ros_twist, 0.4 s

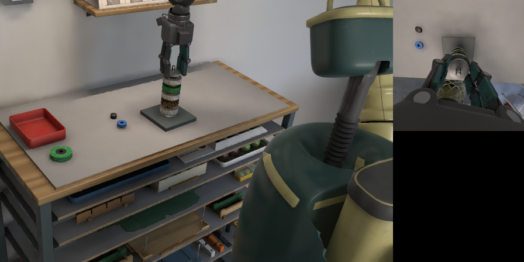R 672 63 182, 0 0 -100, 0 -100 0, 42. Camera -475 659 756, 73 -45 -52, -46 -88 12

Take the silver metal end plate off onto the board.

twist: {linear: {x: -0.004, y: 0.005, z: 0.099}, angular: {x: 0.00, y: 0.00, z: 0.00}}
gripper: {position: 0.032}
